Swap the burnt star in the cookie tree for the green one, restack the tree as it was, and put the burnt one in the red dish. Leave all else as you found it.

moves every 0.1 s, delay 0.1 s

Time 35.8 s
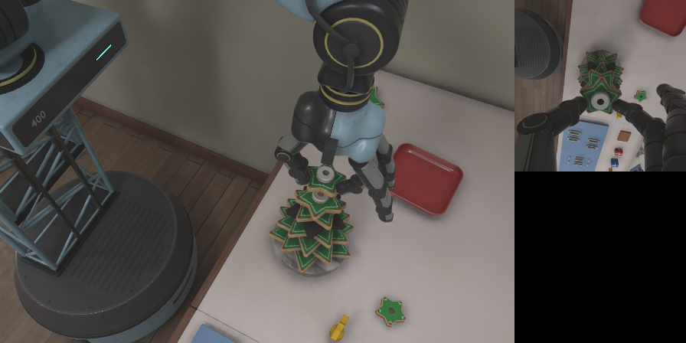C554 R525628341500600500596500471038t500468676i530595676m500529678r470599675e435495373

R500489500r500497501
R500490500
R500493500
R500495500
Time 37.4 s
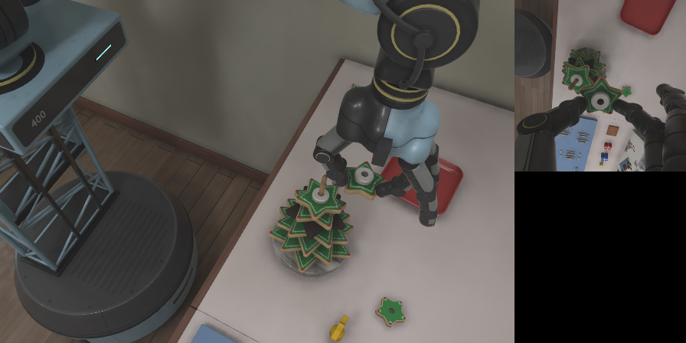C554 R540622334499600500596501471038t500468676i530594677m500529678r470595676e444501369

R543508482
R541515483
R538521484
R533529486
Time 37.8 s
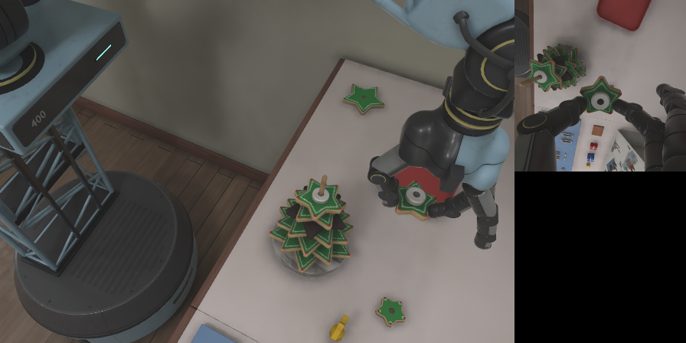C554 R558626327499600500596501471038t500468676i530594677m500529678r470595676e458514363

R528536488
R521542491
R515545494e517528490
R508546497e513523491
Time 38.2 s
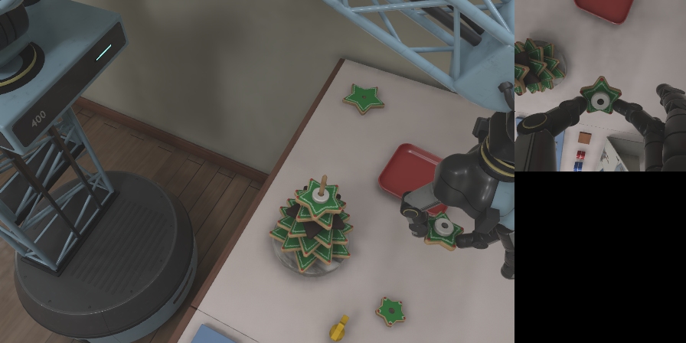C554 R571640322499600500596501471038t500468676i530594677m500529678r470595676e470530358

R504547498e511521493
R501546499
R500545500
R499539500
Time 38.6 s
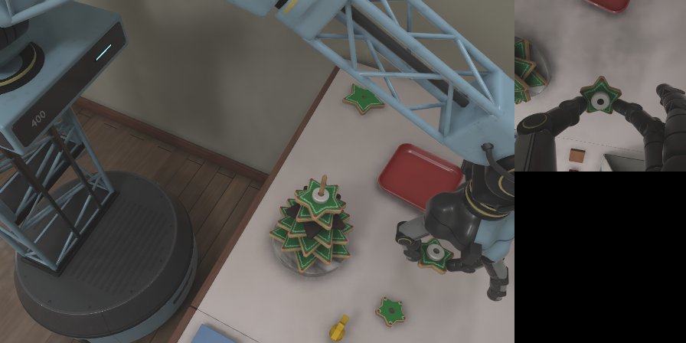C554 R573660321499600500596501471038t500468676i530594677m500529678r470595676e476540355

R499533501
R499526501
R499520501
R499515501
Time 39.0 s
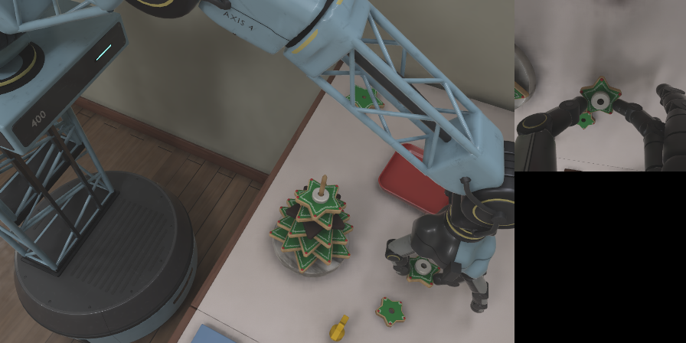C554 R573674321499600500596501471038t500468676i530594677m500529678r470595676e479547354

R500511501
R500509500
R500509500
R500507500
